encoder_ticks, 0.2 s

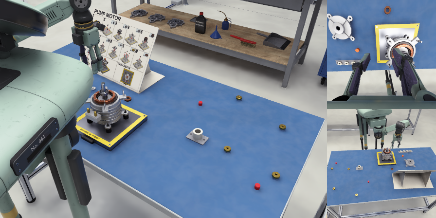R joints -73 111 56 113 55 109 -33, 575 59 228, 0 -1 -100, -33 -94 1, 55. Torso joints 617. Base. Camera -305 -509 796, 76 25 -61, 31 -95 0
1215,3315,2691,3329,2673,3291,1672,55,617,0,0,2048

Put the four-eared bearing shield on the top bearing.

1194,3293,2748,3297,2738,3274,1772,57,617,0,0,2048
